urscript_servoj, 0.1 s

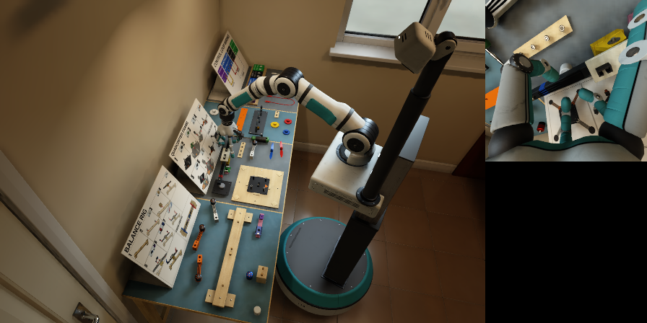R joints 0 62 73 0 45 -27, 702 -1 61, -1 0 -100, 89 46 -1, 44, tips 0 -31 132, 113 -36 129, 18 24 133, -18 24 133, -113 -36 129. Torso joints 780. Base. Camera -18 1058 1378, 33 -56 -76, -86 -52 1
servoj([0.0008, 1.0900, 1.2772, -0.0055, 0.7782, -0.4747])
rq_move(184)
set_thumb([0.000, -0.031, 0.132])
set_index([0.113, -0.036, 0.129])
set_middle([0.018, 0.024, 0.133])
set_ring([-0.018, 0.024, 0.133])
set_little([-0.113, -0.036, 0.129])
set_torso([0.780])
set_base([0.000, 0.000, 0.0000])

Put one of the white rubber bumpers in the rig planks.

servoj([0.0013, 1.1313, 1.2563, -0.0055, 0.7561, -0.4751])
rq_move(183)
set_thumb([0.000, -0.031, 0.133])
set_index([0.113, -0.036, 0.130])
set_middle([0.018, 0.025, 0.132])
set_ring([-0.018, 0.025, 0.132])
set_little([-0.113, -0.036, 0.130])
